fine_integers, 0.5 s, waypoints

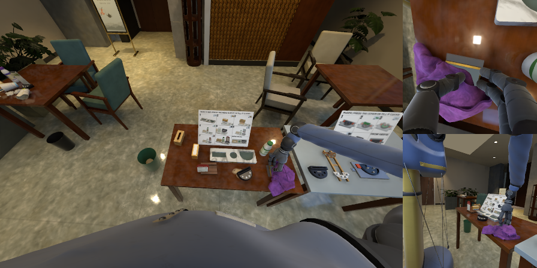R 567 -503 795, -20 -1 -98, 98 5 -20, 27, tips 0 -22 177, 15 30 180, -15 26 180. Base. Camera 129 -3 1742, 59 5 -80, 8 -100 0
56682,-50311,79471,-20680,-21654,2190,2728,0,-2171,17722,1517,2973,17953,-1517,2640,17981,0,0,0

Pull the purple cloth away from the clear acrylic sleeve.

56083,-50363,79053,-20534,-21590,2525,1138,0,-2025,17686,1517,2732,18095,-1517,1914,17833,-12,-6,-9
